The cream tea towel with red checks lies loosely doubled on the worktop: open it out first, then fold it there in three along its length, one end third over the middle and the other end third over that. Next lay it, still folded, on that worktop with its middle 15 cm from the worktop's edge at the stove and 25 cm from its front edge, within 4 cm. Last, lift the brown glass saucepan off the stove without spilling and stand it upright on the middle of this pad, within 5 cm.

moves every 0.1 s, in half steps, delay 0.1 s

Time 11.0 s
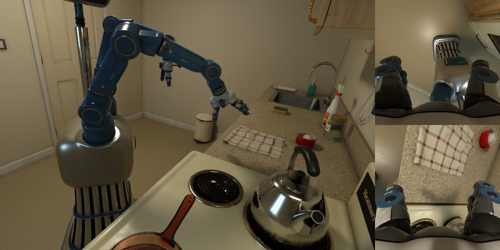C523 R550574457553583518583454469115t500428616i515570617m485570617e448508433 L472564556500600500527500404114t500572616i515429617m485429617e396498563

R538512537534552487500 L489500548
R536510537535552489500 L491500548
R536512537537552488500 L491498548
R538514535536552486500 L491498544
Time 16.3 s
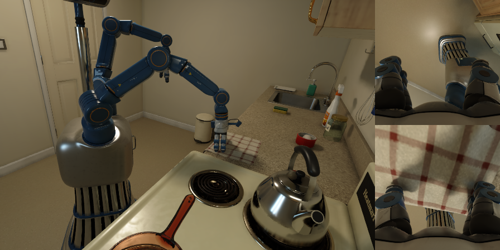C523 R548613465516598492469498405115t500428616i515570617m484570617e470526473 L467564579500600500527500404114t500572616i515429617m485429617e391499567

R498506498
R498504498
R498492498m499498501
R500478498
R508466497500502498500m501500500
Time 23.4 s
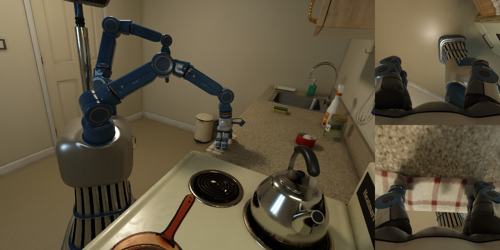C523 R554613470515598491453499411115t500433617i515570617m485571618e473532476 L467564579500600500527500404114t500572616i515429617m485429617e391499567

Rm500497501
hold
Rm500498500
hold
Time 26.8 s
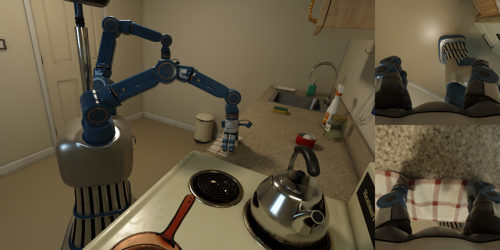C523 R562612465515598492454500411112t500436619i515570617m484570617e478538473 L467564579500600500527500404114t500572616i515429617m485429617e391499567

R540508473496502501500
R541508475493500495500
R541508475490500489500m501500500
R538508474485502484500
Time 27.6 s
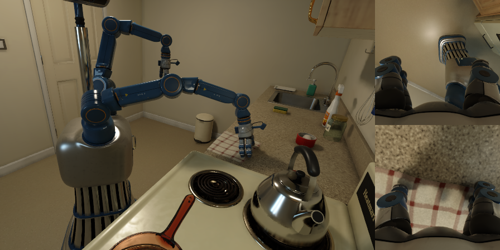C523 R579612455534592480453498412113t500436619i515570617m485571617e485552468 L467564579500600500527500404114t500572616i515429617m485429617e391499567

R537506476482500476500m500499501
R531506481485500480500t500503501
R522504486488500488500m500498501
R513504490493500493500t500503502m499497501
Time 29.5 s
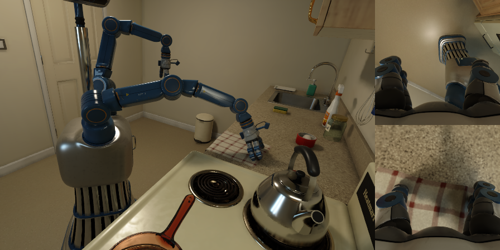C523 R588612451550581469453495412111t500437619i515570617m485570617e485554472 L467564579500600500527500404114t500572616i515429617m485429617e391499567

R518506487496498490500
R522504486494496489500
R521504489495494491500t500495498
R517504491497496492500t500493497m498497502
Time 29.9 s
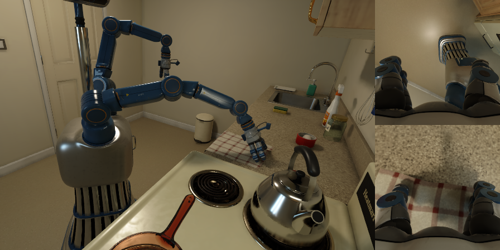C523 R591612449556576468455496411111t500438619i515570617m485572616e485555472 L467564579500600500527500404114t500572616i515429617m485429617e391499567

R511504494499498494500t500491496
Rm498496502
Rt500495499
Rm498495502
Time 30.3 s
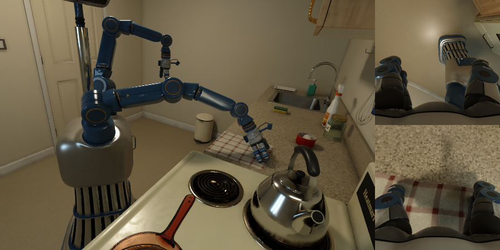C523 R594612448560573467456495410115t500431616i515570617m485573617e486557471 L467564579500600500527500404114t500572616i515429617m485429617e391499567

hold
Rm497495502
Rm497495502
Rm497494502
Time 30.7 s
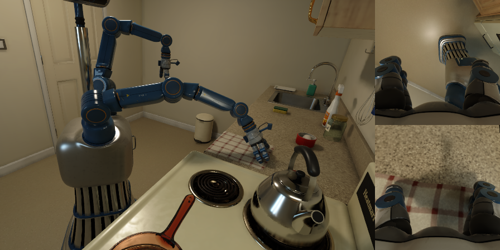C523 R594612448560573467456495410115t500428615i515570617m485572617e486557471 L467564579500600500527500404114t500572616i515429617m485429617e391499567

hold
hold
Rm497495502
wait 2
R510504496497498492500m496495503
R519504491492498487500
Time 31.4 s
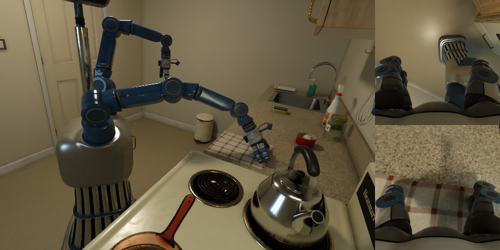C523 R594612447560573467456495410115t500428616i515570617m485571617e486557471 L467564579500600500527500404114t500572616i515429617m485429617e391499567

R521504489492500487500
R519504489494500487500
R513506492
Rm498496501
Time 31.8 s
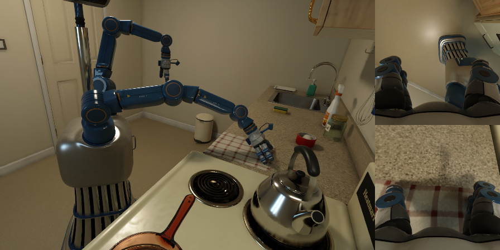C523 R597612446566565462456493410115t500428616i515570617m484570618e486561473 L467564579500600500527500404114t500572616i515429617m485429617e391499567

hold
Rm498497501
Rm498497501
Rm498498501
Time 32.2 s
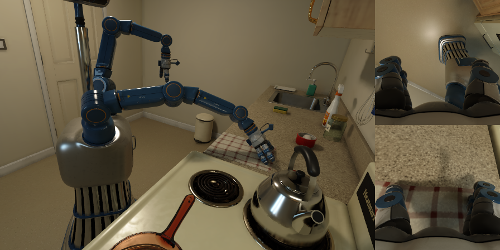C523 R598612445567564462456493410115t500428616i515570617m484569618e486562473 L467564579500600500527500404114t500572616i515429617m485429617e391499567

hold
hold
hold
Rm498498500
hold
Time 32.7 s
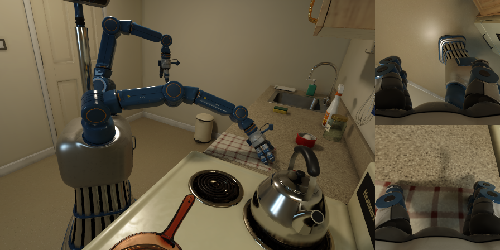C523 R598612445567564462456493410115t500428616i515570617m485570618e486562473 L467564579500600500527500404114t500572616i515429617m485429617e391499567

hold
R502504498502500498500
R507504495495500495500
R513504494490502489500m498498501
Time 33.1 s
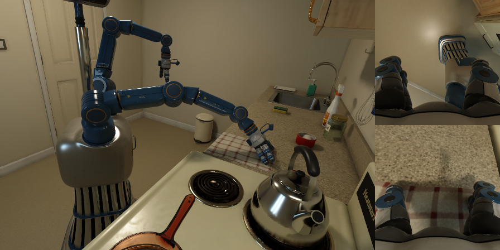C523 R598612445567563462456493410115t500428616i515570617m484570617e486562473 L467564579500600500527500404114t500572616i515429617m485429617e391499567

R515504492490502485500
R515504492492502485500m499499501
R509504493495500491500
R503504495497500496500
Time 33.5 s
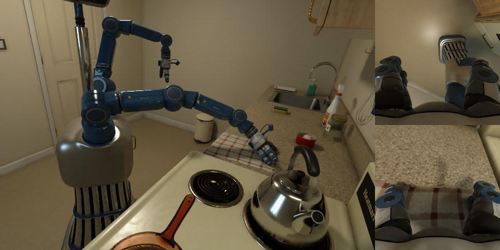C523 R601613444573554457454491412115t500428615i515570617m484570617e487567475 L467564579500600500527500404114t500572616i515429617m485429617e391499567

Rm499499501
hold
Rt500501501
Rm499500500
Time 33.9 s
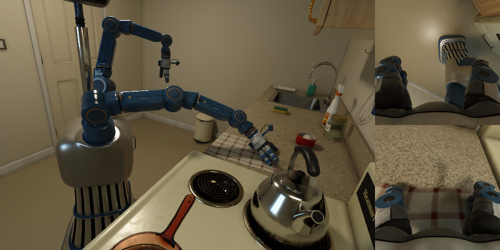C523 R602612444573553457454491412115t500428615i515570617m484570618e487568475 L467564579500600500527500404114t500572616i515429617m485429617e391499567

hold
Rm500501500
hold
hold
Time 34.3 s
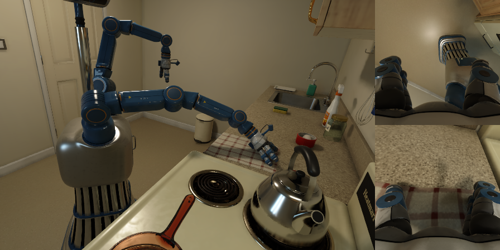C523 R602612444573553457454491412115t500428616i515570617m484571618e487568475 L467564579500600500527500404114t500572616i515429617m485429617e391499567

Rm500499500
hold
Rm499499499
Rm499500499
hold
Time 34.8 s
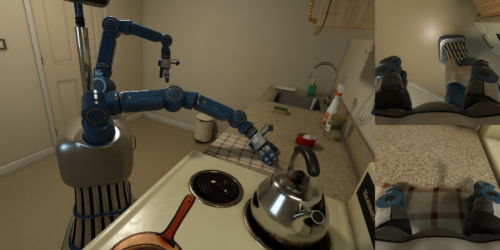C523 R602613443573553457454491412115t500428616i515570617m485570618e487568475 L467564579500600500527500404114t500572616i515429617m485429617e391499567

hold
hold
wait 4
R498486498m499501500
R496470501
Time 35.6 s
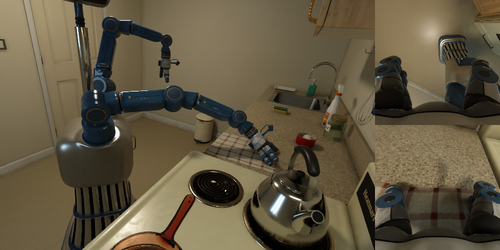C523 R602612443573553457454491411115t500428616i515570617m485570617e487568475 L467564579500600500527500404114t500572616i515429617m485429617e391499567

R489462506503500506500m500500501
R474466512508500515500
R451478524516500528500
R433494535522500539500m501499500
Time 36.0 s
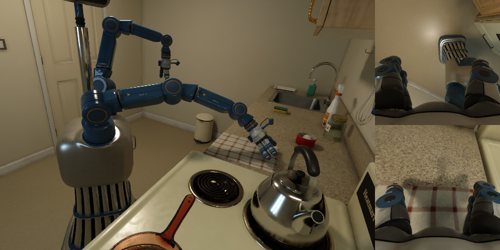C523 R597605445569560459455492411115t500429616i515570617m484571617e485559476 L467564579500600500527500404114t500572616i515429617m485429617e391499567

R423500540525500543500
R419502541527500544500
R419502541527500546500
R421500541527500546500
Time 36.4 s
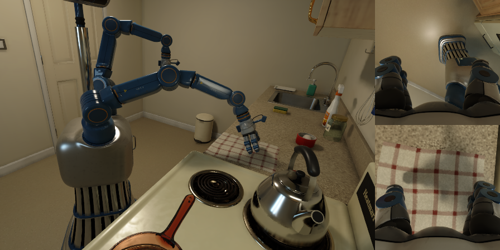C523 R580605454545585474457495410115t500429616i515570617m485570618e481544474 L467564579500600500527500404114t500572616i515429617m485429617e391499567

R429502535525500543500t500499500
R440504530522500535500
R466514515514500524500
R490524504506500513500
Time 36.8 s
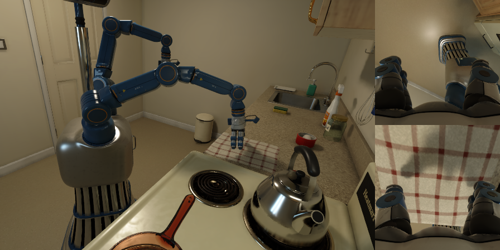C523 R567606462519598490459498409115t500428616i515570617m485570617e480540469 L467564579500600500527500404114t500572616i515429617m485429617e391499567

R502528498
R506526497
R504520497
R500516498
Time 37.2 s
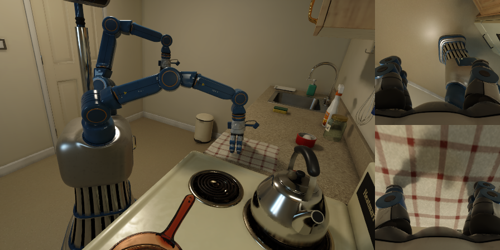C523 R567611462515598491459498409115t500428616i515570617m485570617e482545468 L467564579500600500527500404114t500572616i515429617m485429617e391499567

hold
hold
R500504500m499500500
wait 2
R511504492502502500500t500501501
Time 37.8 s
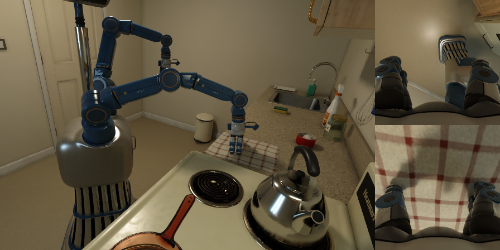C523 R567613461515598491459498409115t500428615i515570617m485571617e482546468 L467564579500600500527500404114t500572616i515429617m485429617e391499567

R520502487m499499501
R530502483495504493500
R537502480491504483500
R539502478488504478500
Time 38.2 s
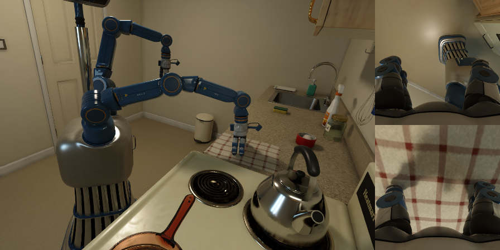C523 R571613459517598490457498410115t500428616i515570617m484572617e485551466 L467564579500600500527500404114t500572616i515429617m485429617e391499567

R541502475486504476500m500497501
R541502477484504474500m501497501
R541504477484504472500m501496501
R541504477484502472500
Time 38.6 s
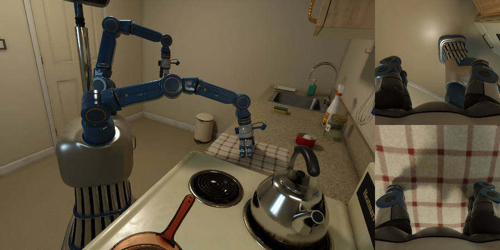C523 R579613454533592479454496411115t500429616i515570617m484572617e485552468 L467564579500600500527500404114t500572616i515429617m485429617e391499567

R543502477484500474500m500496502
R543502477486500474500
R541502477484498472500
R539504480482498473500
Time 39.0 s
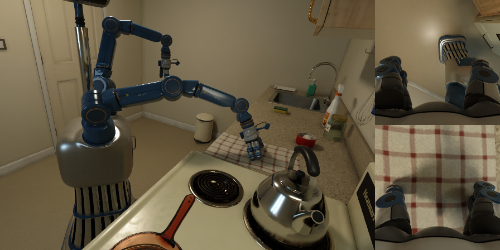C523 R587613451548582469453495412115t500428616i515570617m485571617e485555471 L467564579500600500527500404114t500572616i515429617m485429617e391499567

R537502480482498473500m499496502
R537502480482498473500t500499500
R534502483482498474500
R526502486487498480500m498498501
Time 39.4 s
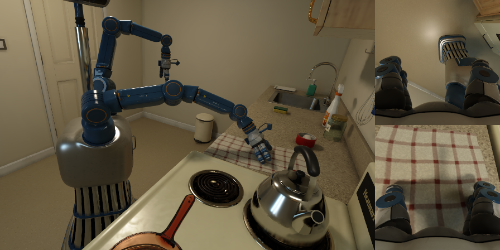C523 R597612446565564459452492413115t500428616i515570617m486569618e486562474 L467564579500600500527500404114t500572616i515429617m485429617e391499567

R519504491490498485500
R511504494495498491500m498500500
Rt500501501
Rm499500500
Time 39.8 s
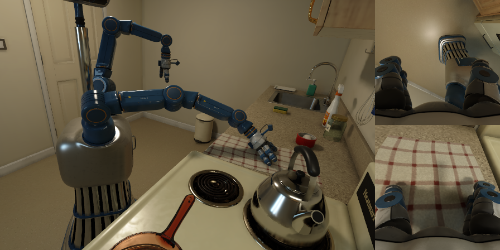C523 R601613444572553456453491412115t500427615i515570617m485569618e486567476 L467564579500600500527500404114t500572616i515429617m485429617e391499567

hold
Rt500502501m498500500
R500502498m498501499
R500500498
R500488498
R498472498
R490462504501500504500t500499500m500501500
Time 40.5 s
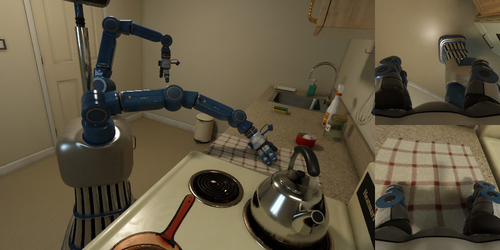C523 R601612443572553456453491412115t500429616i515570617m484570617e486567476 L467564579500600500527500404114t500572616i515429617m485429617e391499567

R475464510506500511500m501501500
R452478520514500522500
R432492529519498531500
R421498537522498535500
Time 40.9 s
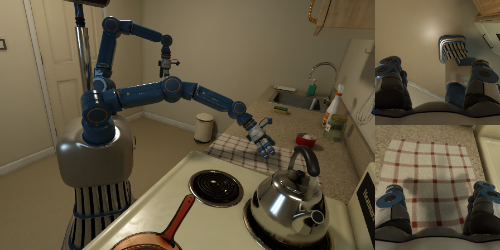C523 R595605446567561459454491412115t500428616i515570617m484571617e484555477 L467564579500600500527500404114t500572616i515429617m485429617e391499567

R417500537522498537500
R415502538522498539500
R416502535522498539500
R416500535522498539500
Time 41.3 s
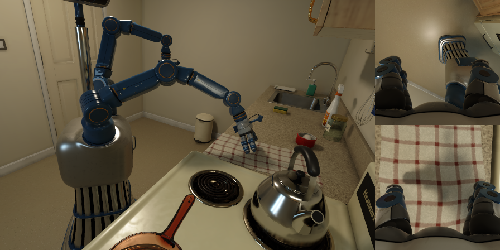C523 R580605453551581470457493410115t500428616i515570617m484571617e477538476 L467564579500600500527500404114t500572616i515429617m485429617e391499567

R418500535522500539500
R430502529519500533500
R445506523516500528500
R469516511511500519500
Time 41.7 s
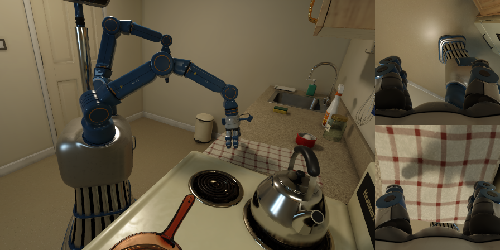C523 R560606461524596486460497408115t500428616i515570617m484571617e473530472 L467564579500600500527500404114t500572616i515429617m485429617e391499567

R494526501505500509500
R504528497
R506522497
R504518497
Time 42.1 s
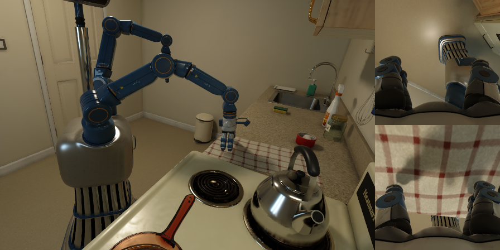C523 R557610463515598492460498408115t500428616i515570617m484571617e475532470 L467564579500600500527500404114t500572616i515429617m485429617e391499567

R500514498
R500508498
Rm500499500
hold
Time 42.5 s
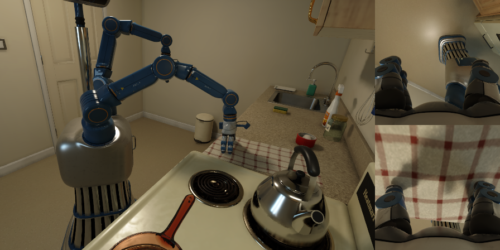C523 R557613463515598492460498408115t500428615i515570617m485571617e476534470 L467564579500600500527500404114t500572616i515429617m485429617e391498567

hold
R505504505500512500500
R514504510500522500500
R518502513500520500500m500498501
R516502514500514500500t500501501
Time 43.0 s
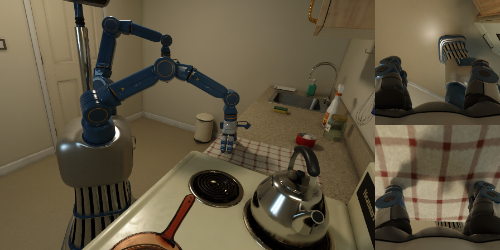C523 R558613463515598491455498411115t500428615i515570617m485572617e477536471 L467564579500600500527500404114t500572616i515429617m485429617e391499567

R514504512500508500500m500497502
R511504508
R507504505
R505504503m500496502
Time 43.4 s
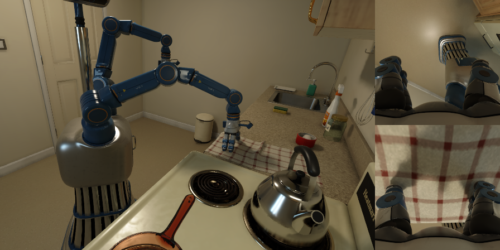C523 R562613466514598490447499415115t500428615i515570617m485572617e479541472 L467564579500600500527500404114t500572616i515429617m485429617e391499567

hold
R500504500m500496502
Rm500495502
hold
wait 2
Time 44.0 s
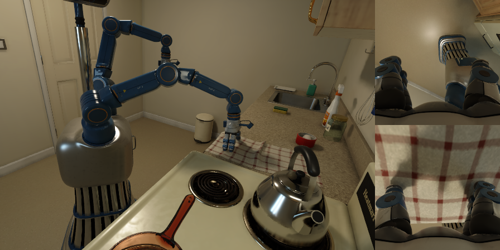C523 R562613466514599490447498415115t500428616i515570617m485571617e480541472 L467564579500600500527500404114t500572616i515429617m485429617e391499567

Rm499496501 Le500504510
hold
hold
Le499504508
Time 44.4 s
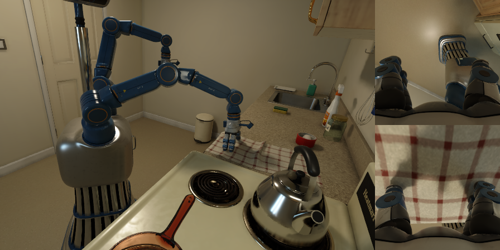C523 R562613466514598490447498415115t500428616i515570617m485570617e480541472 L467564580500600500527500404114t500572616i515429617m485429617e391499569

hold
Le498504510
Rt500501501
Rm499497502e500504510
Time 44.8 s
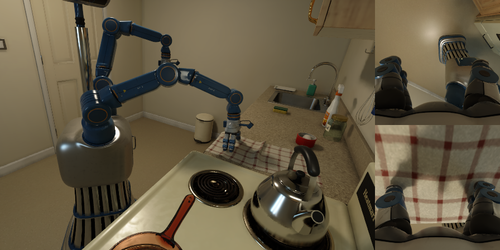C523 R562613466514599490447498415115t500428616i515570617m485570617e480541472 L467564579500600500527500404114t500572616i515429617m485429617e391500570

Re499510522
Rm499498502e499516531
Re499520533
Rm499498501e499522533
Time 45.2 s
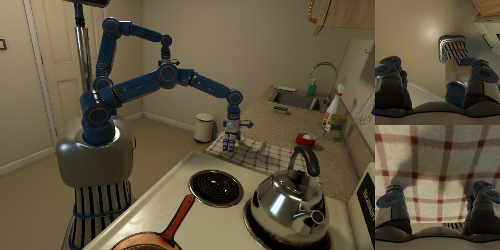C523 R562613467514599489447498415115t500428616i515570617m485570618e479543476 L467564579500600500527500404114t500572616i515429617m485429617e391500571

Re499522531
Rm499498500e500524528
Re500528528
Rm499499500e500528526
